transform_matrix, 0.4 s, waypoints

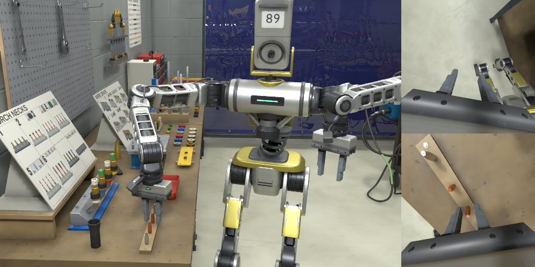R 513 -278 30, 0 0 -100, -5 -100 0, 29. L 375 223 183, 0 0 -100, -46 -89 0, 47. Base. Camera 1493 156 618, -92 -27 -29, -28 96 1
right matrix: 0.999 -0.047 -0.002 0.513 -0.047 -0.999 -0.001 -0.278 -0.002 0.001 -1.000 0.030; gripper: 0.029
left matrix: 0.886 -0.463 0.000 0.375 -0.463 -0.886 -0.002 0.223 0.001 0.002 -1.000 0.183; gripper: 0.047
base: 0.000 0.000 0.000

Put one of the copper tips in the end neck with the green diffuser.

right gripper: 0.000
left matrix: 0.886 -0.463 0.000 0.375 -0.463 -0.886 -0.001 0.223 0.000 0.001 -1.000 0.183
